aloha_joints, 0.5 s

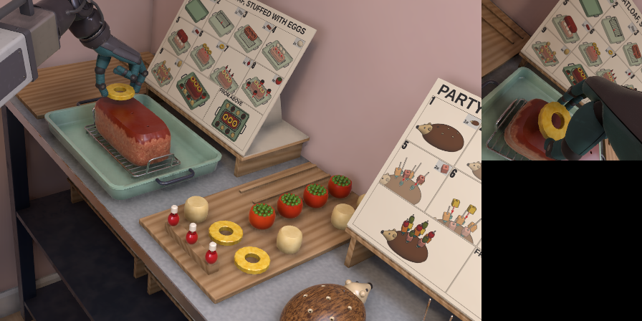R joints -39 99 68 -25 -71 38, 580 352 131, 0 -5 -100, 100 4 0, 56, tips 14 11 122, 24 83 123, 6 82 123, -8 29 64, -17 31 56. Torso joints 605. Base. Camera 82 -802 731, 51 69 -52, 84 -53 12
[-0.682, 1.730, 0.068, -0.429, -1.240, 0.665, 0.61, 0.014, 0.011, 0.122, 0.024, 0.083, 0.123, 0.006, 0.082, 0.123, -0.008, 0.029, 0.064, -0.017, 0.031, 0.056, 0.605, 0.000, 0.000, 0.000]

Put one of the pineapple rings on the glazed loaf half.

[-0.697, 1.713, 0.073, -0.435, -1.229, 0.686, 0.44, 0.014, 0.024, 0.120, 0.023, 0.076, 0.123, 0.006, 0.074, 0.121, -0.009, 0.029, 0.063, -0.016, 0.031, 0.057, 0.605, 0.000, 0.000, 0.000]
